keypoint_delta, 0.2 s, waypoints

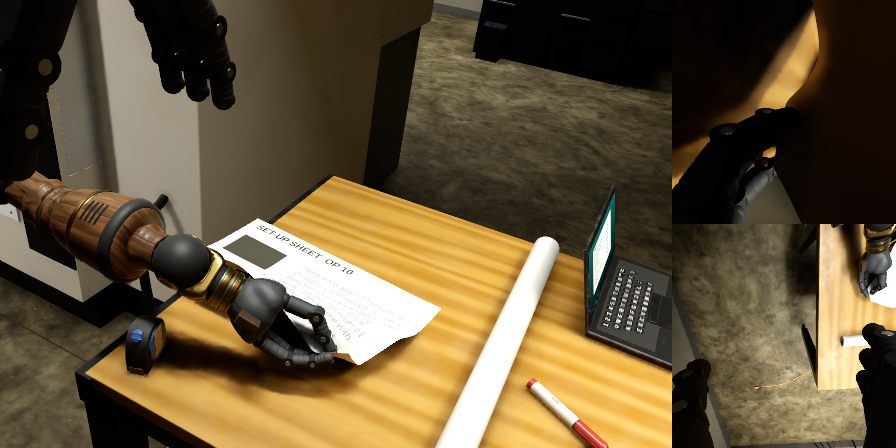R -120 157 358, 0 100 0, 48 0 88, 126, tips 0 -75 145, 23 74 147, 0 74 147, -23 74 147. L 40 612 631, 88 44 -18, 46 -87 14, 0, tips 0 4 144, 23 3 145, 0 -10 150, -23 2 144. Camera 672, 5 54 84, 100 -9 0

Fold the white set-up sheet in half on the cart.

R500500501 L508502488497512512495512513t500492496i500500500m500513495r500500500
